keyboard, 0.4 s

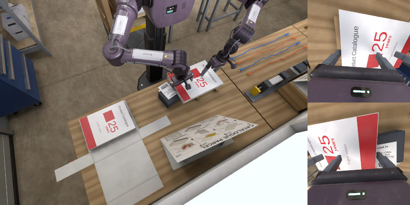R 185 765 466, 26 96 13, -86 29 -42, 110. L 362 765 555, -26 96 -12, -86 -28 -43, 110. Base. Camera 908, 0 91 41, 100 -1 0

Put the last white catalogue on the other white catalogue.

B -2 -88 0.1
